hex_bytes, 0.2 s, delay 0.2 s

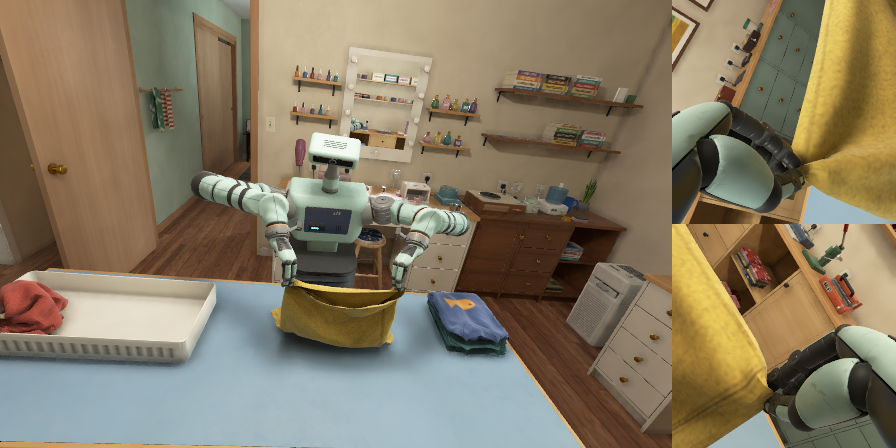R -76 468 650, 1 98 -18, 45 -17 -88, 0, tips 12 37 103, 21 46 106, 4 41 104. L 228 468 685, 2 97 -24, 61 18 78, 0, tips 14 -38 101, 17 -50 104, 4 -49 104. Base. Camera 1514, 5 41 91, 99 -11 0

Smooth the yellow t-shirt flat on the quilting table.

83274C6F07E4807804FE47FC7D781480181680E7FE81680D8698656E782F7DF7F8FFF800800800800800800800800800800800800
